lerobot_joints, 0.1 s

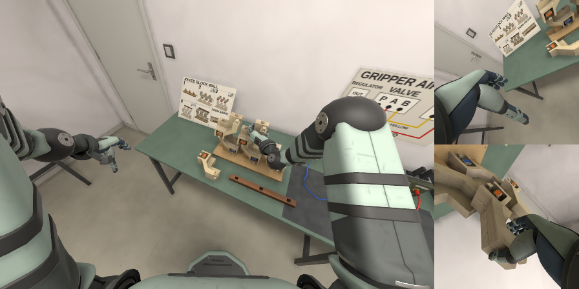R joints 122 1 -7 107 -43 61 -122, 639 -186 260, 91 -39 -15, 40 92 -1, 53, tips 13 5 105, 18 72 106, 3 71 105, -11 72 103. L joints 159 -10 -49 131 -44 -4 -22, 419 334 329, 0 0 -100, -100 0 0, 79, tips 13 7 104, 17 -85 105, 3 -85 106, -11 -86 102. Torso joints 795. Base. Camera 134 2 726, 66 2 -75, 2 -100 0
{"right_j1.pos": 122.4, "right_j2.pos": 1.5, "right_j3.pos": -7.0, "right_j4.pos": 106.7, "right_j5.pos": -43.4, "right_j6.pos": 61.3, "right_j7.pos": -121.9, "right_grip.pos": 66, "right_thumb_x.pos": 13.1, "right_thumb_y.pos": 5.5, "right_thumb_z.pos": 104.6, "right_index_x.pos": 18.0, "right_index_y.pos": 71.6, "right_index_z.pos": 106.5, "right_middle_x.pos": 2.6, "right_middle_y.pos": 71.1, "right_middle_z.pos": 105.3, "right_ring_x.pos": -11.0, "right_ring_y.pos": 71.8, "right_ring_z.pos": 102.5, "left_j1.pos": 159.4, "left_j2.pos": -9.8, "left_j3.pos": -49.2, "left_j4.pos": 131.4, "left_j5.pos": -44.5, "left_j6.pos": -3.9, "left_j7.pos": -21.5, "left_grip.pos": 98, "left_thumb_x.pos": 13.0, "left_thumb_y.pos": 6.7, "left_thumb_z.pos": 104.4, "left_index_x.pos": 17.5, "left_index_y.pos": -84.8, "left_index_z.pos": 105.4, "left_middle_x.pos": 3.0, "left_middle_y.pos": -85.2, "left_middle_z.pos": 105.7, "left_ring_x.pos": -10.9, "left_ring_y.pos": -85.9, "left_ring_z.pos": 102.2, "t1.pos": 794.9, "forward.pos": 0.0, "left.pos": 0.0, "turn_left.pos": 0.0}

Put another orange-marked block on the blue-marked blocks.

{"right_j1.pos": 122.0, "right_j2.pos": 1.5, "right_j3.pos": -7.0, "right_j4.pos": 106.3, "right_j5.pos": -43.4, "right_j6.pos": 61.3, "right_j7.pos": -121.8, "right_grip.pos": 48, "right_thumb_x.pos": 14.0, "right_thumb_y.pos": 46.0, "right_thumb_z.pos": 93.7, "right_index_x.pos": 16.8, "right_index_y.pos": 53.1, "right_index_z.pos": 104.5, "right_middle_x.pos": 3.1, "right_middle_y.pos": 51.6, "right_middle_z.pos": 99.7, "right_ring_x.pos": -10.8, "right_ring_y.pos": 67.2, "right_ring_z.pos": 102.4, "left_j1.pos": 159.3, "left_j2.pos": -9.8, "left_j3.pos": -49.1, "left_j4.pos": 131.3, "left_j5.pos": -44.5, "left_j6.pos": -3.9, "left_j7.pos": -21.5, "left_grip.pos": 98, "left_thumb_x.pos": 12.9, "left_thumb_y.pos": 7.4, "left_thumb_z.pos": 104.9, "left_index_x.pos": 17.5, "left_index_y.pos": -84.8, "left_index_z.pos": 105.3, "left_middle_x.pos": 3.0, "left_middle_y.pos": -85.1, "left_middle_z.pos": 105.7, "left_ring_x.pos": -11.0, "left_ring_y.pos": -85.9, "left_ring_z.pos": 102.2, "t1.pos": 795.0, "forward.pos": 0.0, "left.pos": 0.0, "turn_left.pos": 0.0}
